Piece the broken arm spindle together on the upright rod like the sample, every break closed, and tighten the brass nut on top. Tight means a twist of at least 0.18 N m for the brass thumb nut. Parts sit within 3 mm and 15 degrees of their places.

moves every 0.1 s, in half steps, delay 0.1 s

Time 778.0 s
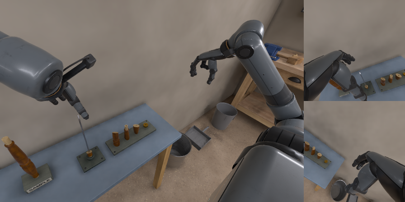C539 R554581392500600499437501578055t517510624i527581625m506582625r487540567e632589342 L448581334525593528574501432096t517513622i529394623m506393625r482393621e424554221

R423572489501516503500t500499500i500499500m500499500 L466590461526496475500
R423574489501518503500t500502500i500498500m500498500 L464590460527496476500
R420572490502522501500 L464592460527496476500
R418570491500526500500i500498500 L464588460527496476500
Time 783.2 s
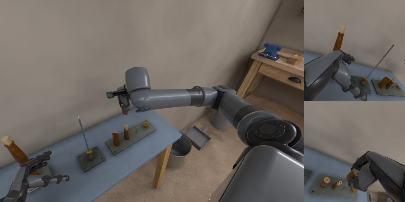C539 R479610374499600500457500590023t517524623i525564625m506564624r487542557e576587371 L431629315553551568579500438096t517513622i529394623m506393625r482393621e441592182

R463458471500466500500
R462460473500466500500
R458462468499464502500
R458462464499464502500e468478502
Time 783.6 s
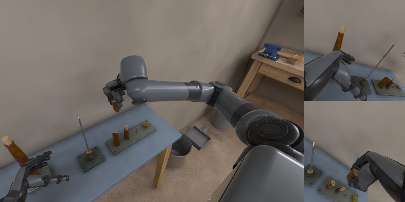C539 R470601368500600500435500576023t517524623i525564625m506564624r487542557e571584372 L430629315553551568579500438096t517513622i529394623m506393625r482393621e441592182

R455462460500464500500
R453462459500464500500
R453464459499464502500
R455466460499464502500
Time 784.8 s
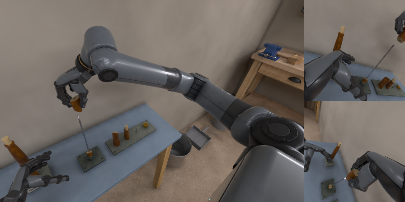C539 R445584345500600499401500514023t517524623i525564625m506564624r487542557e547575368 L430629315553551568579500438096t517513622i529394623m506393625r482393621e441592182

R498510499
hold
hold
hold
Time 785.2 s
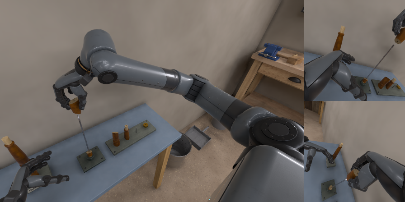C539 R444586345500600499401500511023t517524623i525564625m506564624r487542557e547576368 L430629315553551568579500438096t517513622i529394623m506393625r482393621e441592182

R500500500
R498506504
R497510505
R496510503
R497510501
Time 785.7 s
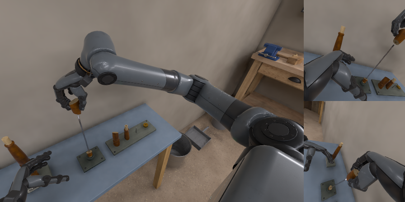C539 R443588346500600499401500511023t517524623i525564625m506564624r487542557e547577368 L431629315553551568579500438096t517513622i529394623m506393625r482393621e441592182

R500510500
R502510501
R502510501
R503512499
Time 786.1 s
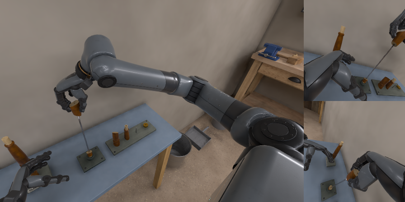C539 R443590346500600499401500511023t517524623i525563625m506564624r487542557e547578368 L430629315553551568579500438096t517513622i529394623m506393625r482393621e441592182

R501510498
R501510498
R500510500
R502510501
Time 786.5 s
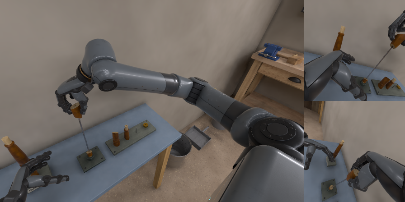C539 R444592345500600499401500511023t517524623i525563625m506564624r487542557e548579368 L430629315553551568579500438096t517513622i529394623m506393625r482393621e441592182

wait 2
R500500500
hold
R500504500500498500500
R499526502498492499500
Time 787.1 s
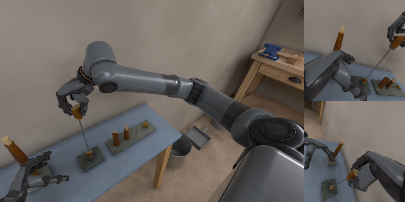C539 R444593346500600499401500511023t517524623i525564625m506564624r487542557e548580368 L430629315553551568579500438096t517513622i529394623m506393625r482393621e441592182

R501550503493488501500
R500552504481488502500
R501540507470488501500
R501534507466488501500
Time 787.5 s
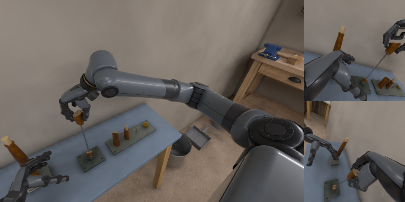C539 R444601346499600492400500504023t517524623i525564625m506563624r487542557e551585367 L430629315553551568579500438096t517513622i529394623m506393625r482393621e441592182

R499532506464490500500
R498534508465490499500
R498538508468486498500
R497550505477478498500
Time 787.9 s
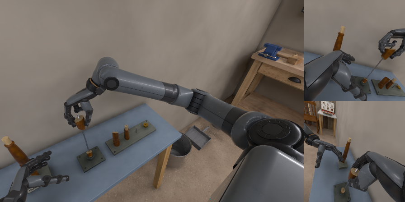C539 R444609346502594465400500494022t517524623i525564625m506563623r487542557e552592365 L431629315553551568579500438096t517513622i529394623m506393625r482393621e441592182

R496558503487468498500
R497562501496464500500
R499562502500464500500
R498564499500464500500
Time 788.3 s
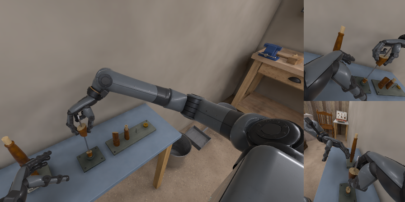C539 R444620346510590458403499474022t517524623i525564625m506562623r487542557e548595363 L430629315553551568579500439096t517513622i529394623m506393625r482393621e441592182

R496564498500464500500
R496562498501464498500t500519495m500494498r500501500
R497556496503466499500
R497548496502470501500
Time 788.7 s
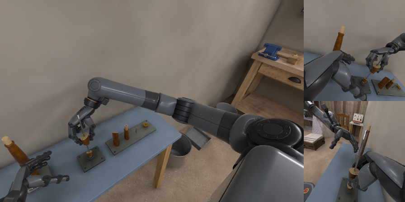C539 R444635346523590463416500446022t517524623i525564625m506562623r486542557e536595356 L431629315553551568579500438096t517513622i529394623m506393625r482393621e441592182

R497542496500476500500
R499540497500482500500
R498538499500488500500
R500526500
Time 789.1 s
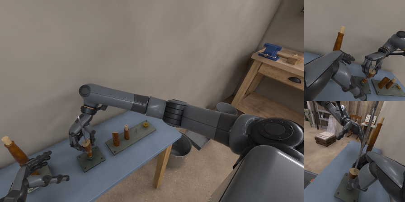C539 R444645346528590467426499433022t516524623i525564625m506563623r486543557e528594350 L431629315553551568579500438096t517513622i529394623m506393625r482393621e441592182

R500512500
hold
R499504502
hold
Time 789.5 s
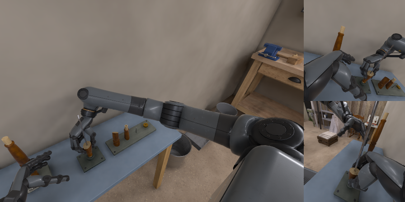C539 R444647346529590468427499432022t516524623i525564625m506563623r486543557e527593350 L431629315553551568579500438096t517513622i529394623m506393625r482393621e441592182

hold
R500502500t502514497i499492498m500495499
R499500502t501505499i500497499m500498499
Rt500499500i500501500m500501500
R499498502t500499500i500501500m500501500
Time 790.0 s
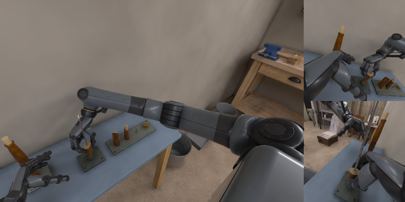C539 R444647346529590468427499432023t516524623i525564625m506563624r486543557e527593350 L431629315553551568579500438096t517513622i529394623m506393625r482393621e441592182

R499498502502506501500t499499500i500502500m500502500
R502498501502512501500t500498500i500502500m500503500
R504498500502520501500t500495500i501507500m500507500r500499502e539516525
R502498501502526501500t500493500i501510500m500509501r500499505
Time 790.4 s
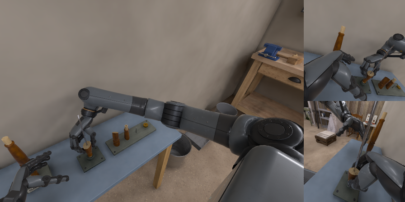C539 R443647346527591468424500435027t516522623i525566625m506565624r486543557e530595351 L430629315553551568579500438096t517513622i529394623m506393625r482393621e441592182

R502498501503530504500t501496500i501508500m500508501r500497506
R502498501503532504500t501500500r500498506
R505496504505534503500r500499505
R502496510505534503500m500501500r500500504
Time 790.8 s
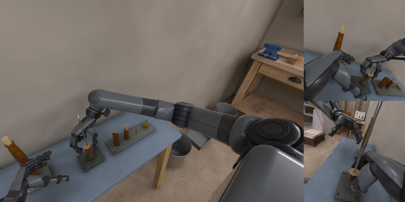C539 R443646346519592465412500453042t517517623i526576625m506574624r487540563e541599356 L430629315553551568579500438096t517513622i529394623m506393625r482393621e441592182

R502496519505534503500m500501500
R501494530508532502500
R505490536512532503500
R515484538515530505500
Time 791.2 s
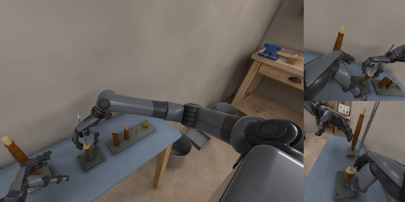C539 R443645350508594466403500477041t517518623i526576625m506575625r487540566e550602359 L431629315553551568579500438096t517513622i529394623m506393625r482393621e441592182

R543472539519518502500
R569460536523506502500e576480530
R578456531523500502500
R575458528521498502500
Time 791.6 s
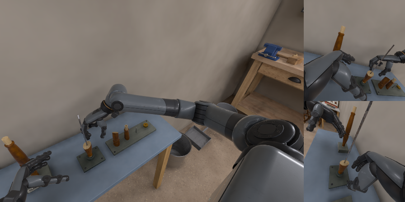C539 R452640359501598479400500491041t517518623i526576625m506576625r487540567e563601364 L430629315553551568579500438096t517513622i529394623m506393625r482393621e441592182

R567464526520498501500
R558478522518498500500
R540504513513498500500
R523522507509498500500
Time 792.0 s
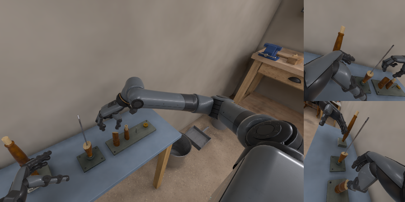C539 R466632365500600494400499491041t517518623i526576625m506576625r487540567e579596367 L431629315553551568579500438096t517513622i529394623m506393625r482393621e441592182

R510520503504498500500
hold
R500502500
hold
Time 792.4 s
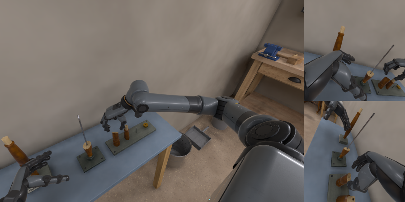C539 R469636366499600499401499490041t517518623i526576625m506576625r487540567e582597367 L430629315553551568579500438096t517513622i529394623m506393625r482393621e441592182

R500504500t500503500i500496500m500497500
R500528500t500505500i499494500m500495500
R500554500m500495500
R501562503t500504500i499494500m500495500
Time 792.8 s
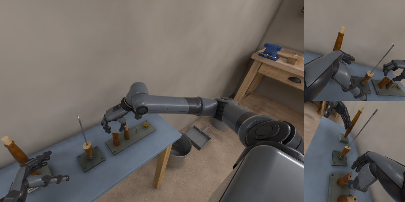C539 R469640366500600499401500489034t517521623i526571625m506572625r487540567e582598366 L431629315553551568579500438096t517513622i529394623m506393625r482393621e441592182

R501552503t500503500i499494500m500495500
R500536500t500503500i499494500m500495500
R501524498t500504500i499493500m500495500
R501512498t500499500i500499499m500495500
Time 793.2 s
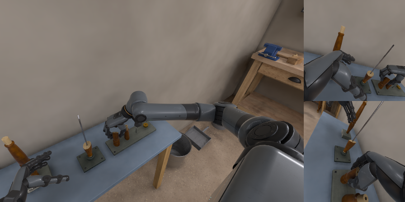C539 R469650366500600499401500490026t517524624i525566625m506566625r487540567e582602364 L430629315553551568579500438096t517513622i529394623m506393625r482393621e441592182

Rm500495500
Rt500504499i500494498m500499499
Rt501513497i499490498m500497498r500500498
Rt501517496i499489498m500496497r500500497
Rm500495498
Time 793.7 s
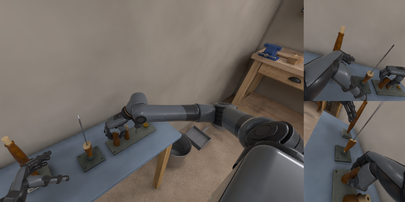C539 R469651366500600499401499490023t517524623i525565625m506563624r487540566e582603364 L430629315553551568579500438096t517513622i529394623m506393625r482393621e441592182

Rt502515497r500500497
R500498500r500500497
R500486500501504498500
R501470498501510498500r500500497
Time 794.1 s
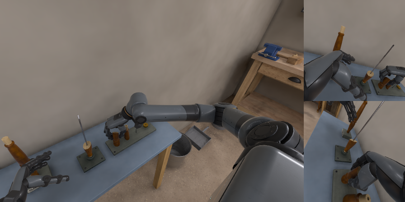C539 R470651366500600499401499490022t516525623i525565625m506563624r487540562e582602364 L430629315553551568579500438096t517513622i529394623m506393625r482393621e441592182

R501448498502516501500
R498430499502522501500
R495412491500528500500t502515496i499489497r500501498
R493402479498530499500t502517496i499488497m500494498r500501498
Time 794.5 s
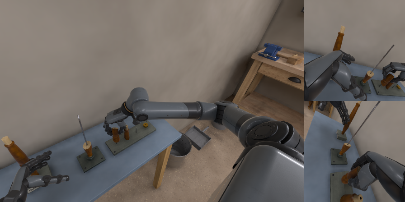C539 R469640366500600500400500501022t516525623i525565625m506563624r487540559e583600365 L431629315553551568579500438096t517513622i529394623m506393625r482393621e441592182

R487400472500530500500t503519495i499487496m500493497
R483402472500532500500t503520495i499486496r500501499
R484404472500532500500m500493497r500501499e451470514
R486404473501532498500e447464514
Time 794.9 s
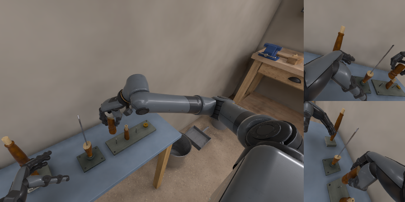C539 R467619361499600499403499525022t516525623i525564625m506563624r487541558e577596367 L431629315553551568579500438096t517513622i529394623m506393625r482393621e441592182

R482402469501532498500e433462510
R473400465500532500500e420456505
R466404466500532500500
R458410468500532500500
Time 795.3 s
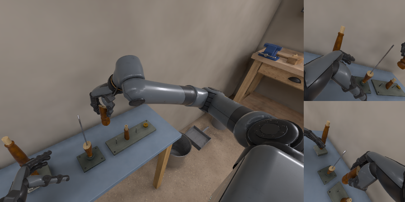C539 R462598354499600499412500547021t516526624i525564626m506563624r487542557e563588370 L431629315553551568579500438096t517513622i529394623m506393625r482393621e441592182

R448424475500530500500
R443442481500526500500e420438481
R445464485501524498500e442440483
R452482485500520500500e451456481
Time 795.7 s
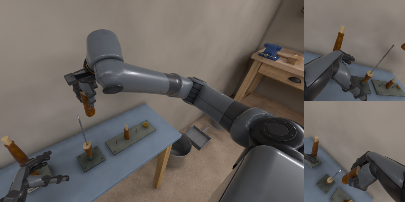C539 R451582348499600499425500566021t517526624i525564626m506563624r487542557e544576367 L430629315553551568579500439096t517513622i529394623m506393625r482393621e441592182

R465502490502514501500
R480514495502508501500
R492510498499504502500t502517495i499488496m500495498r500501499
Rt502514497i499489497m500496499
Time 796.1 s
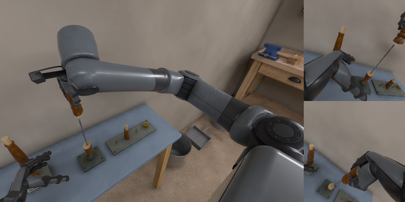C539 R443581346500600500433500574021t517526624i525564626m506563624r487542557e536571363 L430629315553551568579500438096t517513622i529394623m506393625r482393621e441592182

hold
R501500498
hold
hold
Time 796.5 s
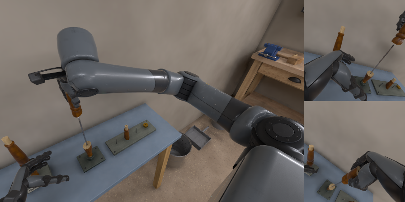C539 R443581346499600499433500575022t516525624i525564626m506563624r486543556e536571363 L430629315553551568579500438096t517513622i529394623m506393625r482393621e441592182

R500502500
R499506502
R497508501
R498508499
R499506497
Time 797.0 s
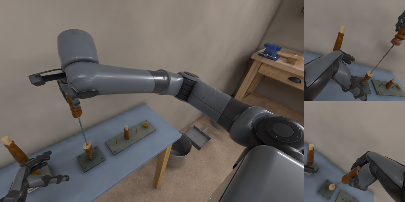C539 R443583346499600499433500575022t516525624i525564626m506563624r486543556e536572363 L431629315553551568579500438096t517513622i529394623m506393625r482393621e441592182

R501506498
R501508498
R501508498
R503510499
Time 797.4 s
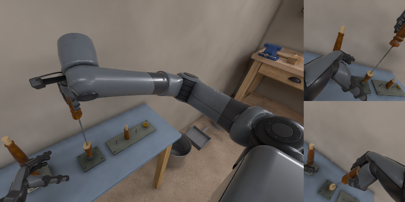C539 R443584346499600500433500575022t516525624i525564626m506563624r486543556e536573363 L430629315553551568579500438096t517513622i529394623m506393625r482393621e441592182

R503510499
R502510501
R502510501
hold
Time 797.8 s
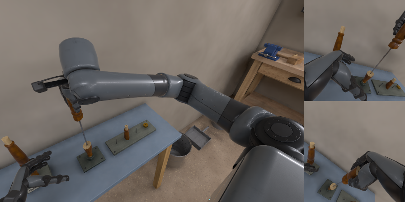C539 R443586346499600499433500574022t516525624i525564626m506563624r486543556e536574363 L430629315553551568579500438096t517513622i529394623m506393625r482393621e441592182

R501502498
hold
hold
hold
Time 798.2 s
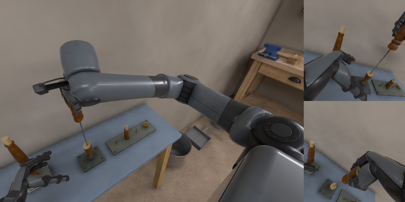C539 R443587346499600500433500575022t516525624i525564626m506563624r486543556e537574363 L430629315553551568579500438096t517513622i529394623m506393625r482393621e441592182

R503528499
R504556500499500502500
R504570502492500507500t503516496
R504568502483500516500t503518495i499488496m500495498
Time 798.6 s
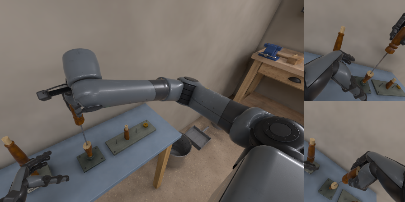C539 R443593346499600499433499575022t516525624i525564626m506563624r486543556e538578364 L430629315553551568579500438096t517513622i529394623m506393625r482393621e441592182

R504556500480500524500t503520495i499487496m500494498
R506542501476500526500t503517495i499488496m500495498e560550509
R506538501475500528500t503519495i499487496m500494498
R505542503475502528500t503520494m500493497
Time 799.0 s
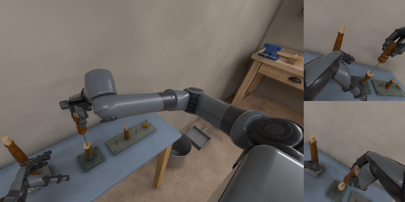C539 R444605346483598486433500575022t516526624i525565626m506563624r486543556e549589365 L431629315553551568579500438096t517513622i529394623m506393625r482393621e441592182

R504556500481510522500i499486495m500492497 L499500497
R503566499489520514500
R502568496495526506500
R503560495499524502500 L500500500
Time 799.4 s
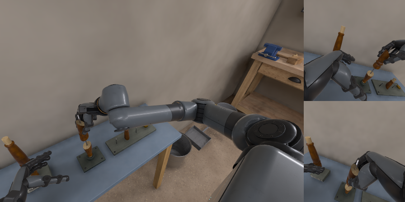C539 R444616346467591475439500579022t517526623i525565625m506564624r486543556e559601363 L430629315553551568579500438096t517513622i529394623m506393625r482393621e441592182

R503552495500518500500
R502542496500512500500e503516490
R502526496e504506497
R502514496
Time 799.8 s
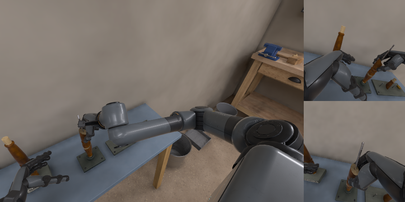C539 R444627346462590479451499587022t517526623i525565625m506564624r486543556e560606360 L430629315553551568579500438096t517513622i529394623m506393625r482393621e441592182

R501506498
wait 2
Rt501509498i499492498m500496499
R499502497t500501500i500500501m500499500
R499500497t500499500i500501500m500501500
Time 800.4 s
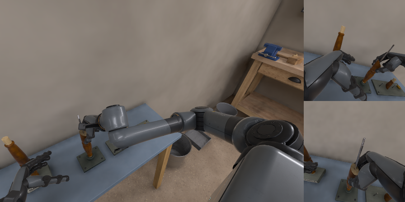C539 R444629346462590480451499587022t517526623i525565625m506564624r486543556e560607360 L430629315553551568579500438096t517513622i529394623m506393625r482393621e441592182

R500500500t500498500i500501500m500502500
R509496504502500496500t500498500i500501499m500502500
R522494510504498491500t500497500i500502499m500502500
R537490520508498484500t500496500i501507499m500506500r500498504 L502498501
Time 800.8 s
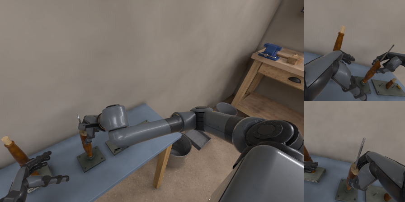C539 R445628346463591480451500587027t517524623i525569626m506567624r486543556e560606360 L430629315553551568579500438096t517513622i529394623m506393625r482393621e441592182

R550490531511500481500t500497500i501506499r500497506
R558496546512500479500i500504499r500498508
R563504557510498478500i500499500e545472522
R565506563510498480500r500500505e549470522
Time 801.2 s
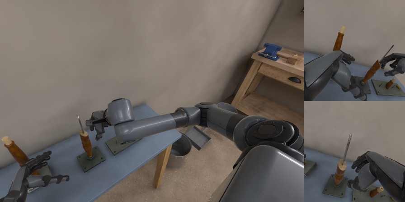C539 R455627353475596487451499587036t517521623i526575625m506572624r487540562e565603364 L431629315553551568579500438096t517513622i529394623m506393625r482393621e441592182

R565506563511500483500e552474516
R563508557511500483500e548476512
R560510551509500482500
R552518545508500484500
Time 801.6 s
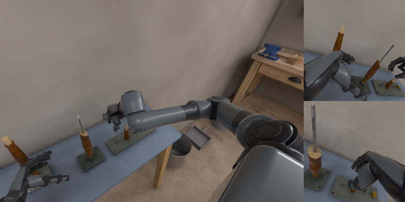C539 R472629368490599495450500587035t517521623i526573625m506573624r487540566e579596368 L431629315553551568579500438096t517513622i529394623m506393625r482393621e441592182

R542526536506500487500
R528532525506500492500
R515534514505500494500
R504522506
